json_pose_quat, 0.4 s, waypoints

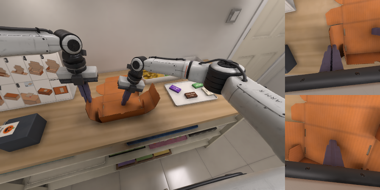R 558 6 865, 0 40 -92, 3 -92 -40, 0. L 532 165 958, 0 12 -99, 3 -99 -12, 2. Base. Camera 146 -18 1327, 69 -15 -71, -22 -98 0
{"right": {"position": [0.558, 0.006, 0.865], "rotation": [0.205, -0.979, -0.012, -0.003], "gripper": 0.000}, "left": {"position": [0.532, 0.165, 0.958], "rotation": [0.058, -0.998, -0.016, 0.000], "gripper": 0.002}, "base": [0.000, 0.000, 0.000]}

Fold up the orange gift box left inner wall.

{"right": {"position": [0.553, 0.008, 0.841], "rotation": [0.199, -0.980, -0.013, 0.005]}, "left": {"position": [0.536, 0.139, 0.974], "rotation": [0.052, -0.999, -0.017, 0.002], "gripper": 0.042}}
